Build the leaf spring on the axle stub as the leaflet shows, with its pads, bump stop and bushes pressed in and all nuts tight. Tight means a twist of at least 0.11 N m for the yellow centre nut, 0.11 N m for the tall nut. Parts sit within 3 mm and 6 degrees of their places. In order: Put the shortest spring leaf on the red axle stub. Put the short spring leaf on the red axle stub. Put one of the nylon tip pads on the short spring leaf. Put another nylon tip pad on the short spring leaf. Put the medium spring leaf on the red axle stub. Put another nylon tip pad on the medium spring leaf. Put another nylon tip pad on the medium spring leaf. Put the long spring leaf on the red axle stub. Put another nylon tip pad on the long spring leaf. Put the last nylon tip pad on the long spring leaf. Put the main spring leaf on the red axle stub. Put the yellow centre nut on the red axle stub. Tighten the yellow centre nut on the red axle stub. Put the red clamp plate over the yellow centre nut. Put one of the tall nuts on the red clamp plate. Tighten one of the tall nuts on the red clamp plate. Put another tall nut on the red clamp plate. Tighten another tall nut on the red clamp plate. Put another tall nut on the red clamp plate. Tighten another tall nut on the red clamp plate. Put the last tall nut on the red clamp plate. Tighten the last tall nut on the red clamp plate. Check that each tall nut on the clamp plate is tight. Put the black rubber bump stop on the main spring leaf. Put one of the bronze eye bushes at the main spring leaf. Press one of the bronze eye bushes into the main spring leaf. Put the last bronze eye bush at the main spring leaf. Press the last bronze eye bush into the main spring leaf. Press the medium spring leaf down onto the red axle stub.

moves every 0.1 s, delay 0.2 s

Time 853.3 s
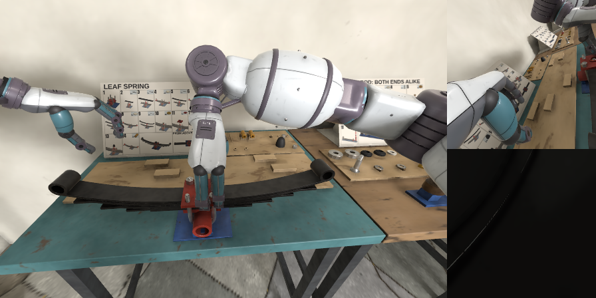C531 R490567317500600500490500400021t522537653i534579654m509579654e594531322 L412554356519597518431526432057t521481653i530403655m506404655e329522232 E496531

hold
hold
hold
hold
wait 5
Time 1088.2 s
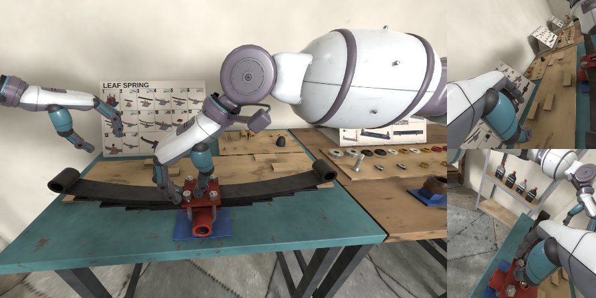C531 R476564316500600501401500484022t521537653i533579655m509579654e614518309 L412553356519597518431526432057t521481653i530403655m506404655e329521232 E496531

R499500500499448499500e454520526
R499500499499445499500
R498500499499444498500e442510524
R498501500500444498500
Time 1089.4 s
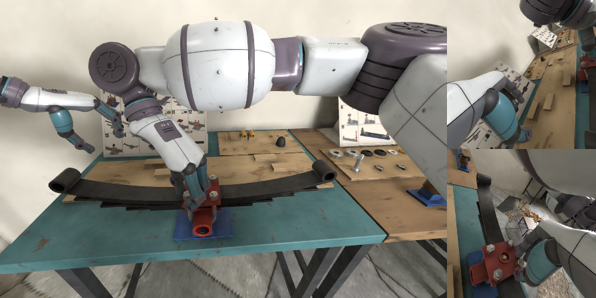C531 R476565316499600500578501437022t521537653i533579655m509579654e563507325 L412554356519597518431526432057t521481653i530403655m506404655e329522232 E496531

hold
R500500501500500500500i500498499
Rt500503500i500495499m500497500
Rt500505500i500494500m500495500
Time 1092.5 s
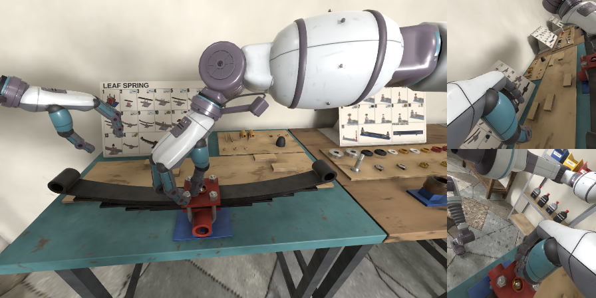C531 R476565316501600499407501463005t521543653i533569654m508569653e608495305 L412553356519596518431526432057t521481653i530403655m506404655e328522232 E496531

R500500500501533501500e497445467
R500500499501528501500e494459475
R500500499500525500500e497480486
R501501499500525500500e499493495
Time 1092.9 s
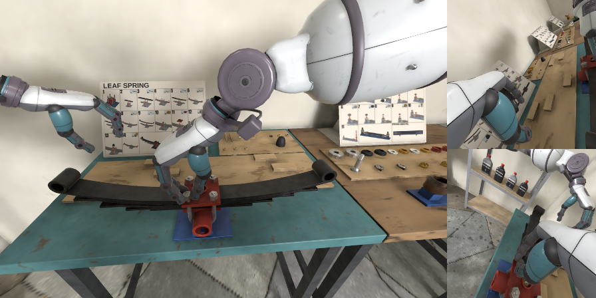C531 R476565316501600499401501510005t521543653i533569654m508569653e609479295 L412553356519596518431526432057t521481653i530403655m506404655e329521232 E496531

R500501499501526500500e498497499
R500500499501528500500e496501504
R500500500501530500500e495509511
R500501500501533499500e490518520
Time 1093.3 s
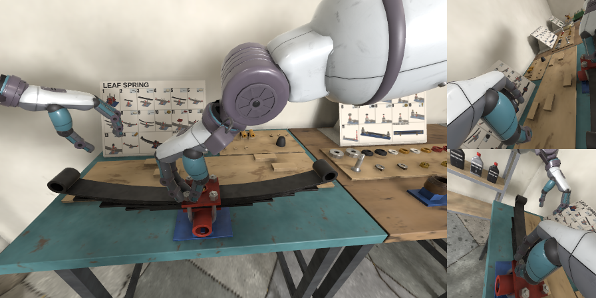C531 R476565316500600499411500546005t521543653i533569654m508569653e608473291 L412553356519596518431526432057t521481653i530403655m506404655e329521232 E496531

R500501500501539499500e481525530
R500501500500545499500e469531538
R500501500500548499500e457528539
R500501500501549499500e447518533
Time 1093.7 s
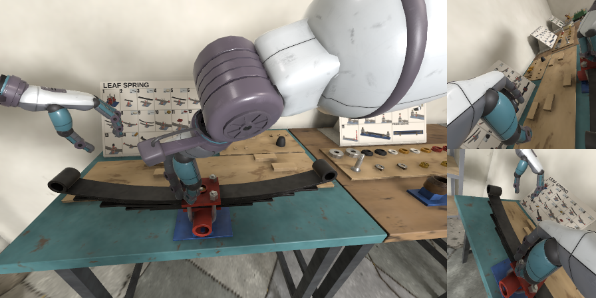C531 R476565316500600499444500583005t521543653i533569654m508569654e604480299 L412553356519597518431526432057t521481653i530403655m506404655e329521232 E496531

R500501500501550498500
R500501500500551498500
R500501500500550498500e441483507
R500501500500549498500e445477500
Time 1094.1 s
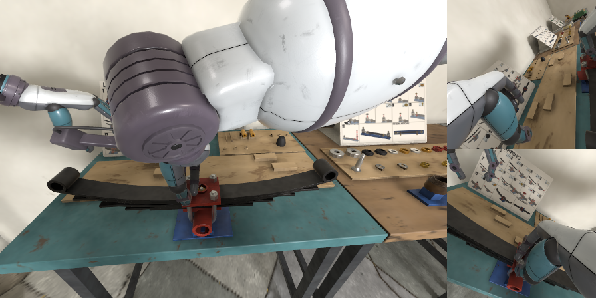C531 R476564316498600499511501599005t521543653i534569654m508569653e585487312 L412553356519597518431526432057t521481653i530403655m506404655e329521232 E496531

R500501500500550498500e451481498
R501501500500548498500
R501501500500530498500t500515495i498490496m500495498
R501501500499511498500
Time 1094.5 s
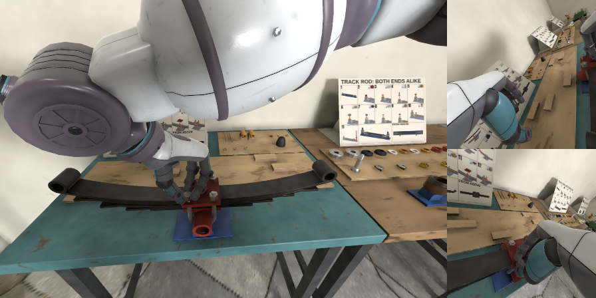C531 R476565316498600500575501567005t521543653i534569654m508569653e564480314 L412553356519597518431526432057t521481653i530403655m506404655e329521232 E496531

hold
hold
Rt501511497i498493498m500497499
R501501500500500500500t500504499i499498499m500499499
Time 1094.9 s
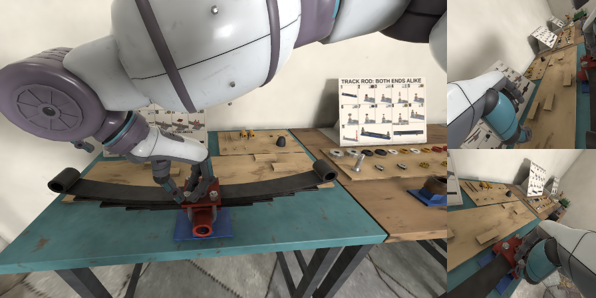C531 R476565316500600500590500544005t521543653i534568654m508569653e558480314 L412553356519597518431526432057t521481653i530403655m506404655e329521232 E496531

Rt500499500i500501500m500501500
hold
Rt500499500i500501500m500501500
Ri500501500m500502500
Rt500498500i500503500m500504500
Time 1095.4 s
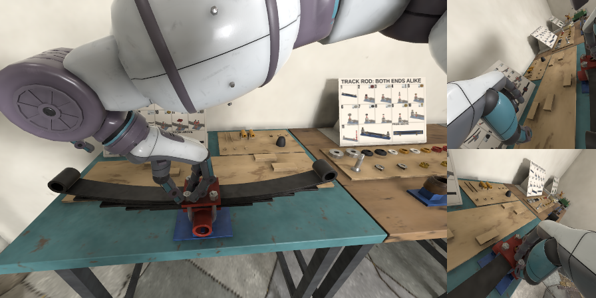C531 R476565316500600500590500544008t520541653i534570654m508570653e558480314 L412553356519596518431526432057t521481653i530403655m506404655e329521232 E496531

Rt500494500i500509500m500509501
Rt501494500i500510500
Rt501497500m501505501
Rt501500500i500503500
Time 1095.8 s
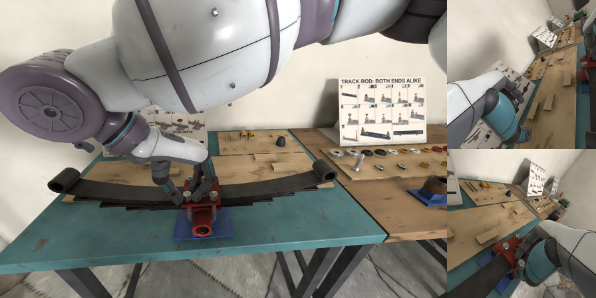C531 R476565316500600500590500544018t520537653i534575654m508576654e558480314 L412553356519597518431526432057t521481653i530403655m506404655e329521232 E496531

R500500500t500502500i500501501
R500500500500496500500
R500499500500477500500e514499498
R500499500499457500500
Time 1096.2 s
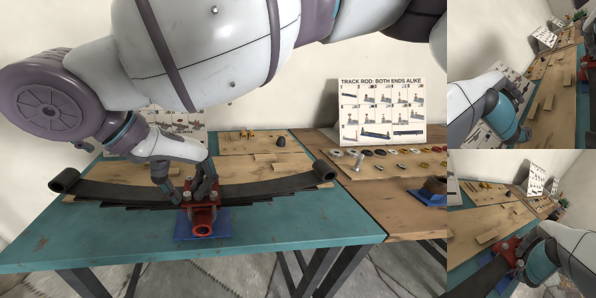C531 R476565316500600500590500544022t521536653i534579654m509579654e558480314 L412553356519596518431526432057t521481653i530403655m506404655e329521232 E496531

R501498500500447500500e544506497
R502499499500445501500e554510495
R502499499500444501500
R501500500500445501500e567525493
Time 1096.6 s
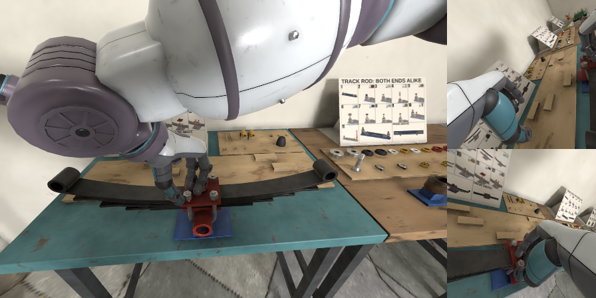C531 R476564316501600500548500588022t521537653i534579655m509579654e568480313 L412553356519596518431526432057t521481653i530403655m506404655e329521232 E496531

R501500500500447502500
R501499500500448502500e564533488
R501499500500451502500
R500499500500455502500e546531488
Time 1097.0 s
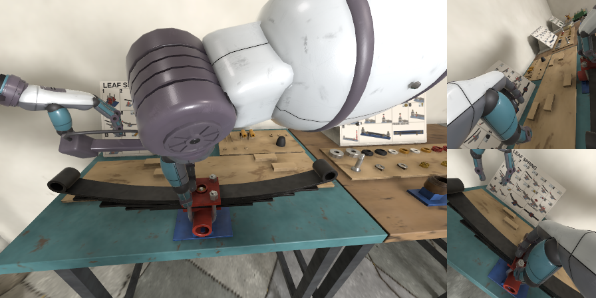C531 R476564316501600500472501596022t521537653i534579655m509579654e593489310 L412553356519596519431526432057t521481653i530403655m506404655e329521232 E496531

R500501501499458502500
R500500501499460501500
R501500501499462501500e518526497
R500500500499463501500
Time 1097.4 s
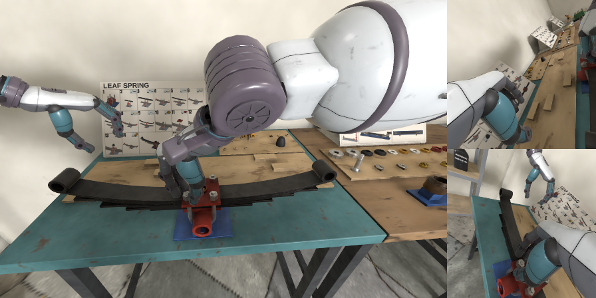C531 R476564316501600500420501560022t521537653i534579655m509579654e611502306 L412553356519596518431526432057t521481653i530403655m506404655e329522232 E496531

R500500501499463501500
R500500501499463501500e496528510
R500501501498462501500
R499501500499459500500e481528518
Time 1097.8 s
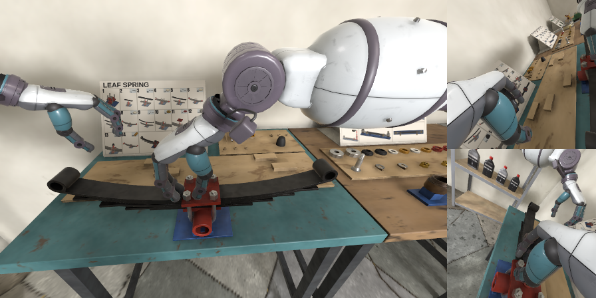C531 R476564316501600501401501510022t521537653i534579655m509579654e615512307 L412553356519596518431526432057t521481653i530403655m506404655e329521232 E496531

R499501501499457500500
R499500501499453499500e462523524
R499500500499448499500e454519525
R498500499499445499500
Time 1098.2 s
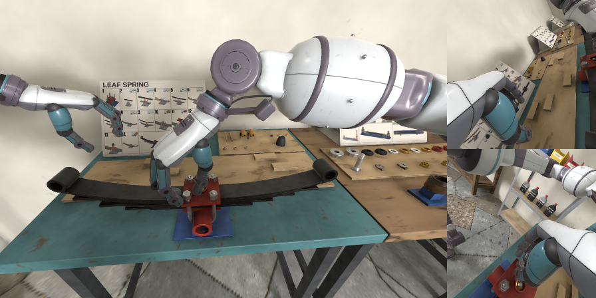C531 R476564316500600501412500453022t521537653i534579655m509579654e609524313 L412553356519597518431526432057t521481653i530403655m506404655e329521232 E496531

R498501499499444499500e441511524
R499501500500444498500
R499500500500444498500e443495516
R499500500500444498500e448467509
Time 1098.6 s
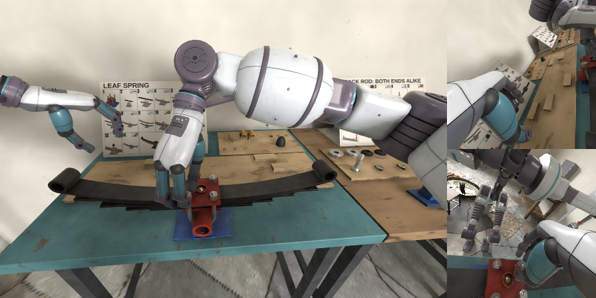C531 R476564316498600500472500404021t521537653i534579655m509579654e589531323 L412553356518597518431526432057t521481653i530403655m506404655e329521232 E496531

R499500499501444498500e456440501 Le500499500
R499499499501444498500e460426493
R499500499501445498500e464429488
R500500499501460498500e475454490
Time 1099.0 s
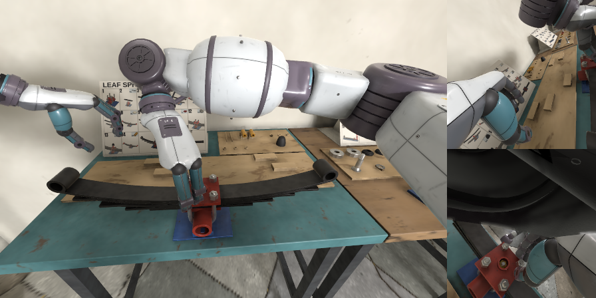C531 R476565316499600500550501413021t521537653i534579655m509579654e570521327 L412553356519597518431526432057t521481653i530403655m506404655e329522232 E496531

R500501500501482499500
R501500501
hold
hold
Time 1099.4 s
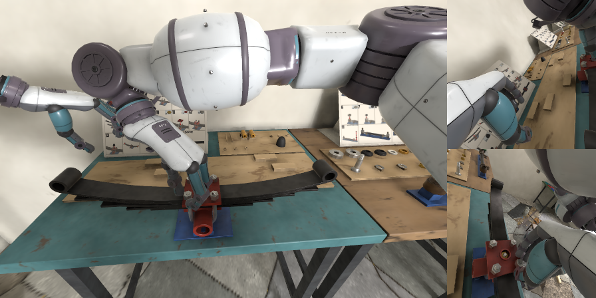C531 R476565316500600500583500444021t521537653i534579655m509579654e560502324 L412553356519596518431526432057t521481653i530403655m506404655e329522232 E496531

hold
hold
hold
R500500500
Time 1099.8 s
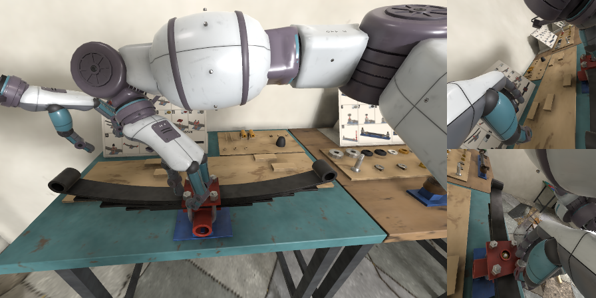C531 R476565316500600500583500444021t521537653i534579655m509579654e560502324 L412553356519596518431526432057t521481653i530403655m506404655e329521232 E496531

hold
R499500499
hold
Rt500501500i500497500m500498500
Rt500504500i500495500m500495500
Ri500495500m500495500
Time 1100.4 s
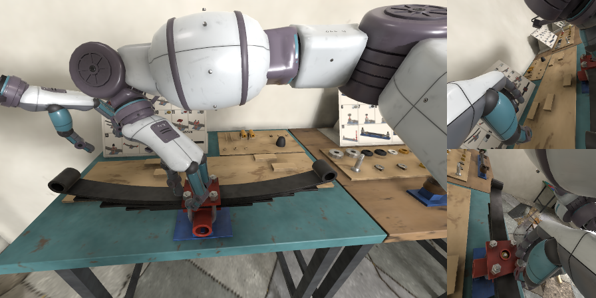C531 R476565316500600500583500444021t521537653i534579655m509579654e559502324 L412553356519597518431526432057t521481653i530403655m506404655e329521232 E496531

Rt500504500i500494500m500495500
Rt500501500i500494500m500495500
Rt500499500i500499500m500495500
Rm500495500
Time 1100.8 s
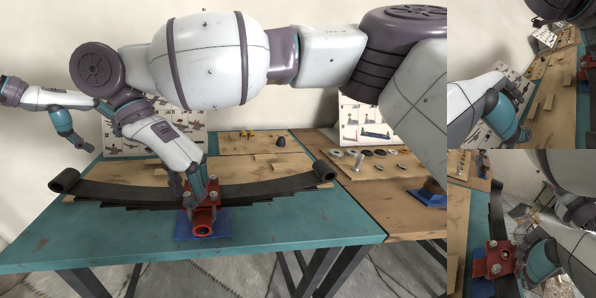C531 R476565316500600500583500444013t521540653i534574655m509574655e559502324 L412553356519597518431526432057t521481653i530403655m506404655e329521232 E496531

Rt500499500m500495500
Rt500502499i499497499m500499499
Rt501507498i499494498m500498498
R500500500500506500500t501509498e501491497
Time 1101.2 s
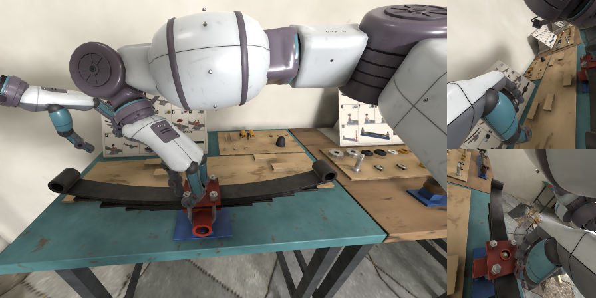C531 R476565316500600500583500444011t521539653i534574655m509567655e559502324 L412553356519597518431526432057t521481653i530403655m506404655e329521232 E496531

R500500500500524500500t501509498i499494498m499497498e509486494
R500500500500542500500t501510498i499493498e520490494
R501500500499550500500t502511497i498492498m499496499e530496495
R501500500499552501500t502513496i498492497m500497499
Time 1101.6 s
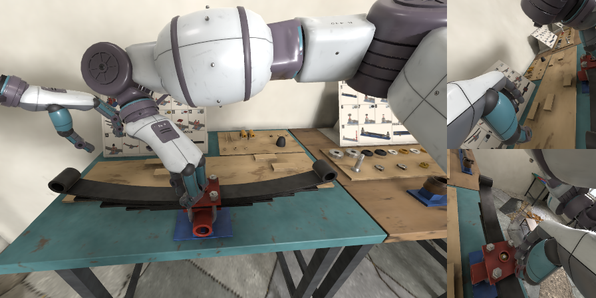C531 R476565315500600501568501427007t521541653i534572655m509566653e561498323 L412553356519597518431526432057t521481653i530403655m506404655e329521232 E496531

R501500500499552501500t503515495i498491497m500496498e546520498
R501500500499551501500t503516495m500496498e551525496
R502500500499551501500e554524492
R502499499500552501500t504516495
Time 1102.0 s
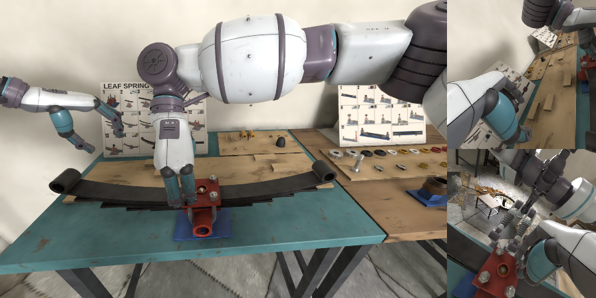C531 R476566316501600501500501400006t520541652i534571654m509565653e575500321 L412554356519596518431526432057t521481653i530403655m506404655e329521232 E496531

R503499498500552502500i498491497e554497478
R502500498500551502500e549483472
R502500498500551502500
R502500497500550501500e534465466
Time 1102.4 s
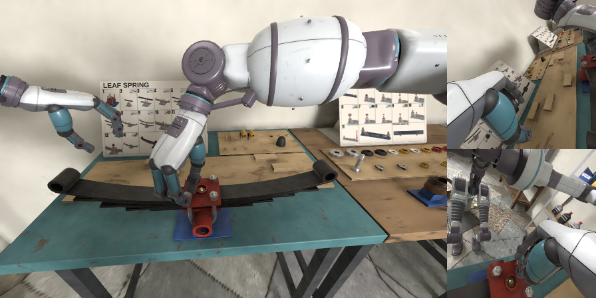C531 R476566316502600500432501427006t519542652i534571655m509566653e595504315 L412554356519596518431526432057t521481653i530403655m506404655e329522232 E496531

R501499497500544501500e522455466
R501500496500538502500e509450466
R501500496500534501500
R501500496501529500500t506516495e496459474
